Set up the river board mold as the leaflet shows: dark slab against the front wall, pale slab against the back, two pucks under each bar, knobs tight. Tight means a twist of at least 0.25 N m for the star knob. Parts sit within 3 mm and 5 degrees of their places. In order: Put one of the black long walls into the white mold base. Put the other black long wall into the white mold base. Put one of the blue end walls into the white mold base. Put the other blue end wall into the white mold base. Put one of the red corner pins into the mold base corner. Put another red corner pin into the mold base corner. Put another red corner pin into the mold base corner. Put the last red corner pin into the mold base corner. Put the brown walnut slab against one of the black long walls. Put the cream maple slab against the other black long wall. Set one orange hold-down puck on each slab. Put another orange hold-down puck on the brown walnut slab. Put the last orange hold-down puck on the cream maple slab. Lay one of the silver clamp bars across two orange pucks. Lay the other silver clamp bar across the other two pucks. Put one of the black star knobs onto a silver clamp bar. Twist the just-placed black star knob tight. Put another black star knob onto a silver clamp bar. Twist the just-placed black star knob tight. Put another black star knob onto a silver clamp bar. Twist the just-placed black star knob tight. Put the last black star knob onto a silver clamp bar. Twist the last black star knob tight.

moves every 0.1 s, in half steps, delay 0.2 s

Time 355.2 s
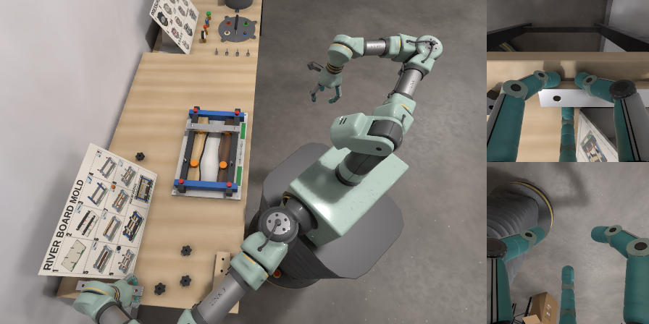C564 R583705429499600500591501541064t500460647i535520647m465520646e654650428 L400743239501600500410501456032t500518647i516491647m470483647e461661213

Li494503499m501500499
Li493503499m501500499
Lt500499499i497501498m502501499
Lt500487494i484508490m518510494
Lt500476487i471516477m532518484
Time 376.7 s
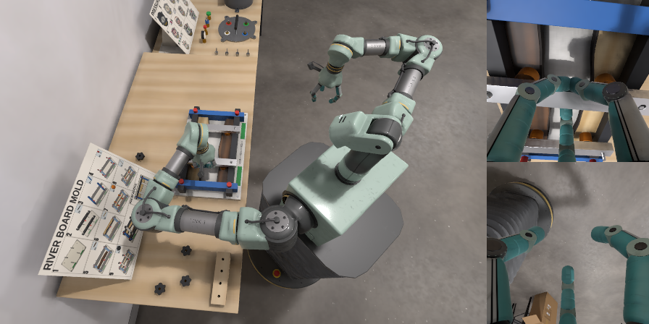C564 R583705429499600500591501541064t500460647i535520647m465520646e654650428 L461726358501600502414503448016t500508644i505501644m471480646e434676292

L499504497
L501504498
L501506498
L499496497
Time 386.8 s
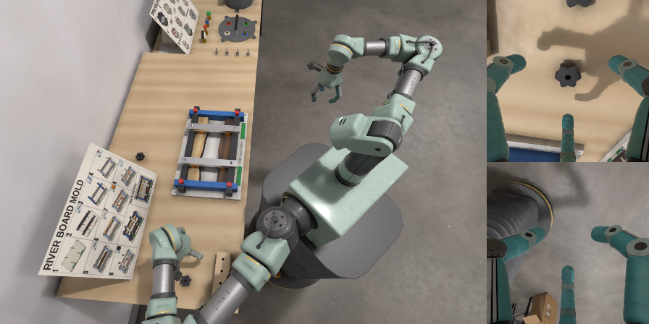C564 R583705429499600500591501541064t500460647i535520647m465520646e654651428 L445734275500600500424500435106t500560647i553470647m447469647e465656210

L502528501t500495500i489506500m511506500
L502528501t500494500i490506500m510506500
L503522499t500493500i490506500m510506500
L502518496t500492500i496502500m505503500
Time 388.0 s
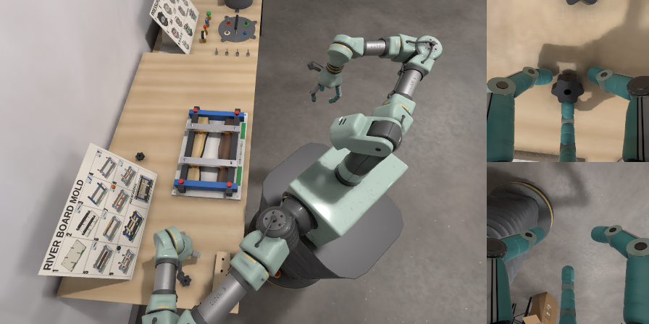C564 R583705429499600500591501541064t500460647i535520647m465520646e654651428 L445743275501600500424500435045t500534645i525486645m475485645e462657212

Lt500496501
Lt500496500i496503500m505503500
Lt500495500i495503500m505503500
Lt500495500m505503500
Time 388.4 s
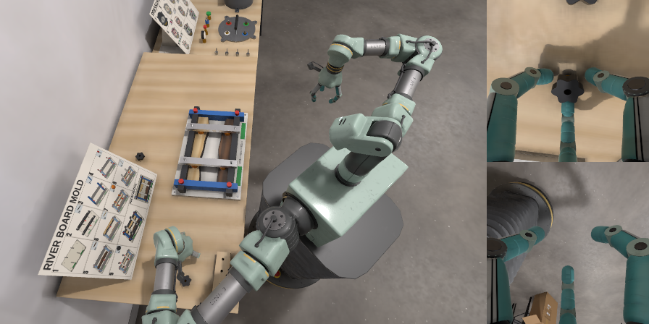C564 R583705429499600500591501541064t500460647i535520647m465520646e654651428 L445743275501600500424500435042t500531647i524486647m476486647e462657212

Lt500495500i495503500m505503500
Lt500495500i498501500m503501500
Lt500495500i500500499m501500499
Lt500494498i491505496m510505496
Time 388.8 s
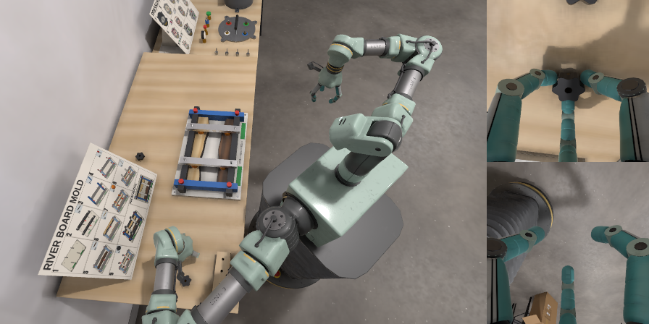C564 R583705429499600500591501541064t500460647i535520647m465520646e654651428 L445743275501600500424500435032t500526647i520489647m480489647e462657212

Lt500483492i475514486m525514486
Lt500473484i463521473m536521473
Lt500470481i461521469m538522468
hold
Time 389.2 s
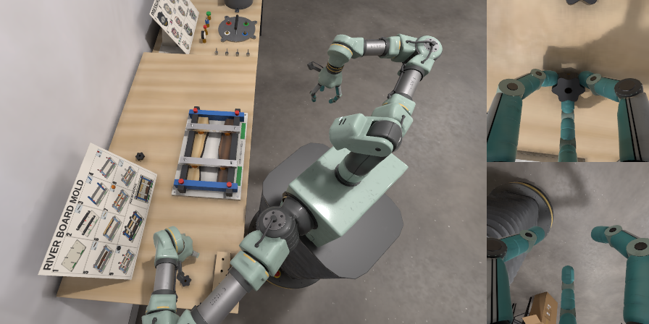C564 R583705429499600500591501541064t500460647i535520647m465520646e654651428 L445743275501600500424500435028t500523646i519490646m482490647e462657212

Lt500471483
Lt500472484
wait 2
L503488499
L503478499
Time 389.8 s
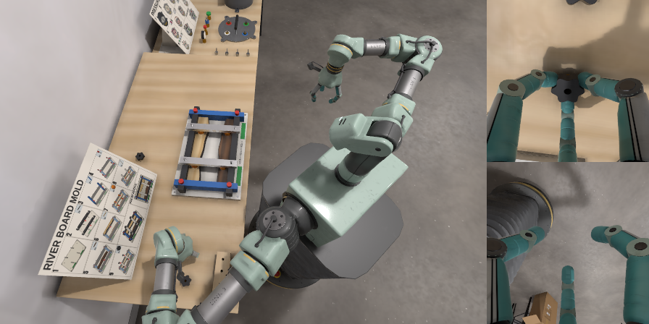C564 R583705429499600500591501541064t500460647i535520647m465520646e654651428 L445743275501600500424500435027t500522645i518489646m482489646e462657212

L503460499
L501446503
L500436518500496500500
L495432538500492500500
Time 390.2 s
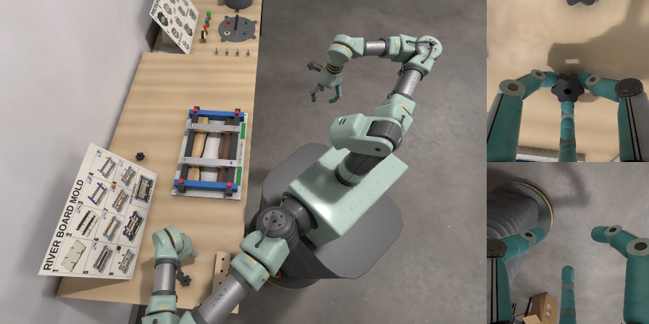C564 R583705429499600500591501541064t500460647i535520647m465520646e654651428 L445740275501600500424500435027t500522645i518489646m482489646e463657212

L490432565500486500500
L486430586500482500500
L484430598500478500500
L485432601500478500500
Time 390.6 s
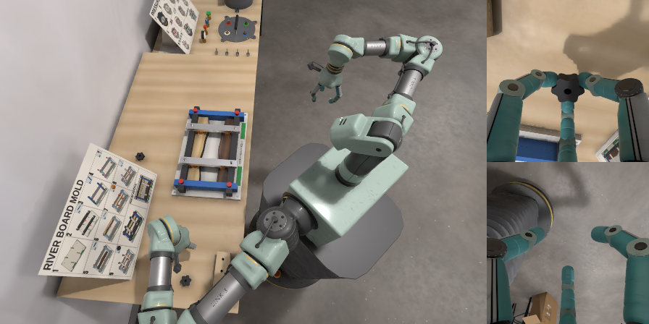C564 R583705429499600500591501541064t500460647i535520647m465520646e654651428 L444728282500600500428500431027t500522645i518489646m482489646e461657213

L488442600500478500500e426524597
L490452599500478500500
L493468603500476500500e434516608
L497484607500476500500
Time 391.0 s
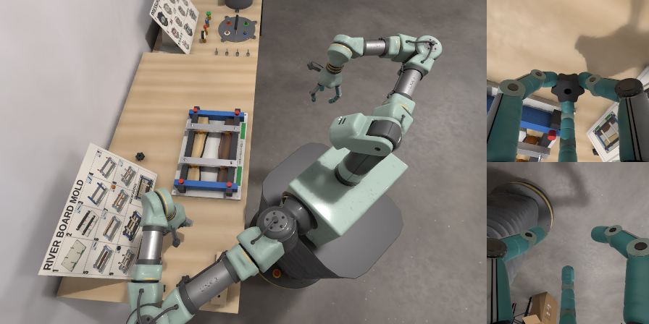C564 R583705429499600500591501541064t500460647i535520647m465520646e654650428 L441718299501600500437500422027t500522645i518489646m482489646e449662227

L496494614500474500500
L494496617502476501500
L492496618502474501500
L491496615502476501500
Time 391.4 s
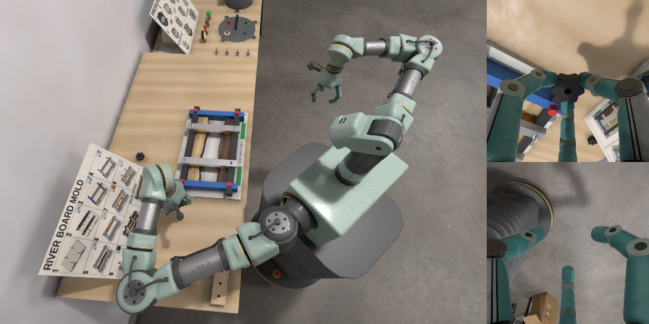C564 R583705429499600500591501541064t500460647i535520647m465520646e654650428 L440715317501600500449500414027t500522645i518489646m482489646e439665245

L493494616500476500500
L495492615500476500500
L498488614500476500500
L500490611502476501500
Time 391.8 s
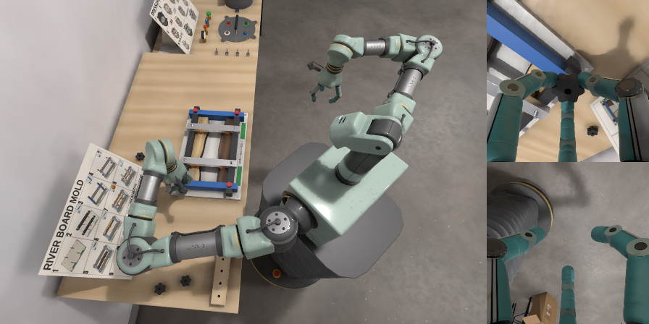C564 R583705429499600500591501541064t500460647i535520647m465520646e654650428 L439715337501600500461500408027t500522645i518489646m482489646e433668265

L499498599501480503500
L499510583501482503500
L497518562502488501500
L497520544502490501500
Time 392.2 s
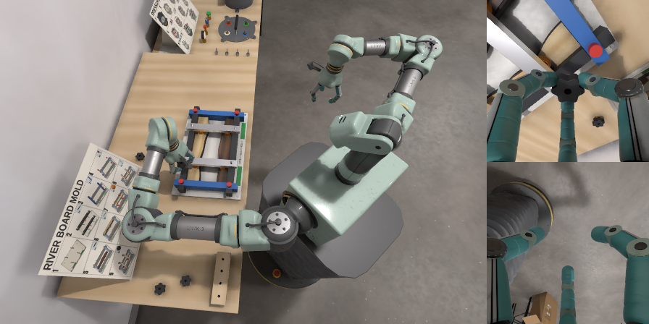C564 R583705429499600500591501541064t500460647i535520647m465520646e654650428 L438714353501600500472500404027t500522645i518489646m482489646e432668284

L497516528
L498510517
hold
hold
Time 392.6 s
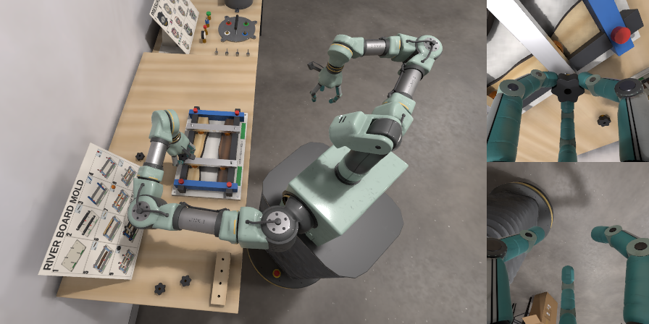C564 R583705429499600500591501541064t500460647i535520647m465520646e654650428 L438717362500600500479500402027t500522645i518489646m482489646e433670293

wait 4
L500496496t500473484i462521469m539521468
hold
hold
hold
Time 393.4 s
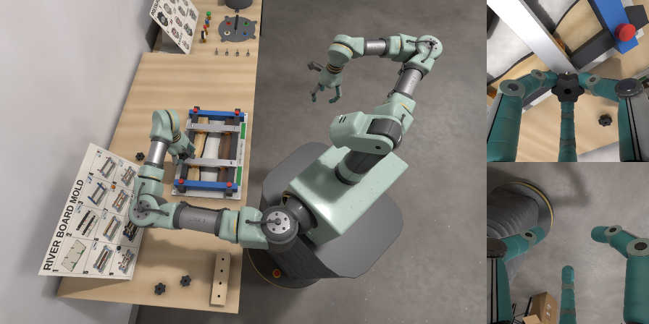C564 R583705429499600500591501541064t500460647i535520647m465520646e654650428 L438718364500600500479500402027t500521645i518489646m482489646e433671294

hold
L499498497
L499500497
L499502497503500499500
L499504497
hold
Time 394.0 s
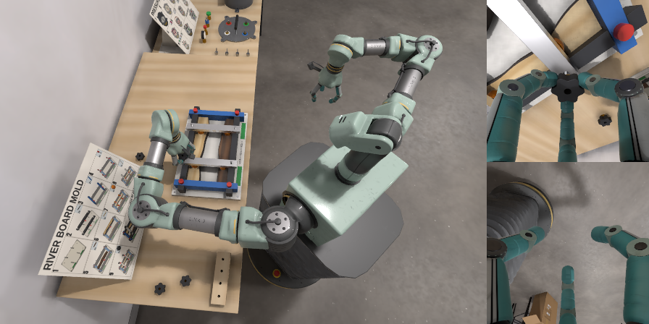C564 R583705429499600500591501541064t500460647i535520647m465520646e654650428 L437718363500600500479500402027t500521645i519489646m482489646e433671294

L500502500
L500502500
Li461520469
L501502498
